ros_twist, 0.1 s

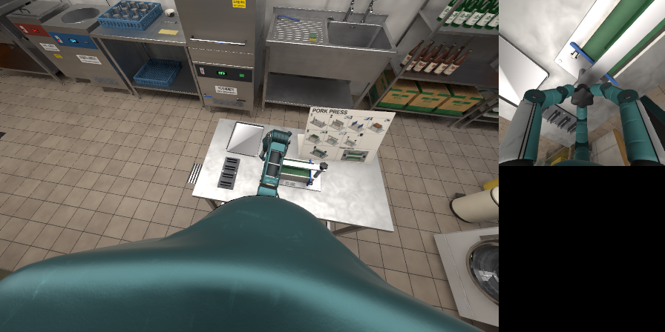R 558 -14 144, 0 1 -100, -98 -18 -1, 30, tips 0 -22 152, 21 12 152, -21 12 152. Base. Camera 95 11 865, 47 8 -88, 17 -99 0

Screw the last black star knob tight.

twist: {linear: {x: 0.000, y: 0.000, z: 0.000}, angular: {x: 0.00, y: 0.00, z: 0.00}}
gripper: {position: 0.031}
thumb: {thumb_x: 0.000, thumb_y: -0.051, thumb_z: 0.011}
index: {index_x: 0.060, index_y: 0.030, index_z: 0.020}
middle: {middle_x: -0.060, middle_y: 0.030, middle_z: 0.020}
cmd_vel: {linear: {x: 0.000, y: 0.000}, angular: {z: 0.00}}
